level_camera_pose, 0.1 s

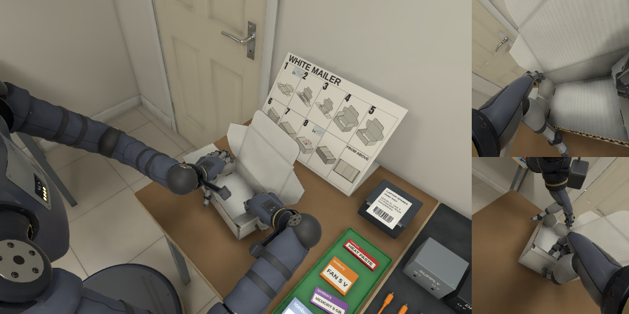R 55 718 413, -12 97 22, -52 -25 82, 19, tips 15 26 124, 15 73 125, 6 46 67, -10 41 63, -21 40 57. L -45 720 540, 10 98 18, -43 20 -88, 96, tips 15 33 110, 21 -126 110, 4 -127 111, -13 -126 108, -30 -122 87. Base. Camera 1569, 1 75 67, 100 -1 0
R514680353488597522448475582019t500500500i500500500m500500500r500500500l500500500 L489680385510598518457520412096t500500500i500500500m500500500r500500500l500500500 B500500500

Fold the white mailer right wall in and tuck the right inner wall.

R515681352486597521450474583003t500502499i501495499m500498505r500500501 L489682385507599514457516411096t500500501m500513506
